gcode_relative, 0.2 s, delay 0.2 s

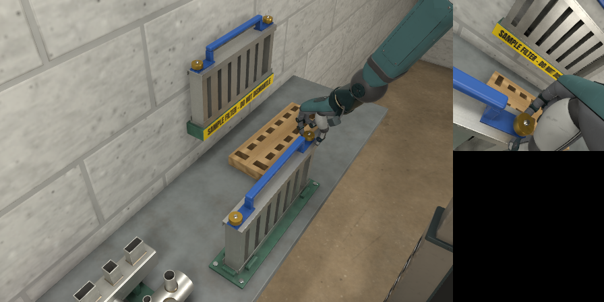R -70 -481 193, 0 0 -100, -29 -96 0, 23, tips 15 21 124, 15 73 126, 6 44 74. Base. Camera 695 -213 844, -61 -42 -67, -58 82 0

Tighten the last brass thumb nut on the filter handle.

G91 G1 X0.0 Y-0.1 Z1.4 A0.0 B0.0 C0.0 S23.2
